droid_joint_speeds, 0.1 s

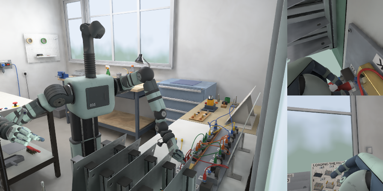R joints 148 125 59 121 39 -10 -53, 447 -388 318, 56 72 -41, 81 -38 46, 17, tips 12 19 105, 13 60 105, 5 37 62, -8 34 55. L joints 116 -7 -5 99 -12 44 -68, 626 182 84, 65 43 -62, -57 82 -2, 4, tips 14 -26 105, 14 -49 106, 5 -37 57, -8 -35 50. Torso joints 789. Base. Camera 1160 -512 632, -75 62 -25, 64 77 -1

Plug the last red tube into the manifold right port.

[0.00, -0.01, -0.01, 0.00, -0.01, 0.01, 0.00, 0.79, 0.000, 0.000, 0.000, 0.000, 0.000, 0.000, 0.000, 0.000, 0.000, 0.000, 0.000, 0.000, -0.03, 0.01, -0.01, -0.04, -0.01, 0.00, 0.00, 1.00, 0.000, 0.000, 0.000, 0.000, 0.000, 0.000, 0.000, 0.000, 0.000, 0.000, 0.000, 0.000, 0.000, 0.000, 0.000, 0.00]
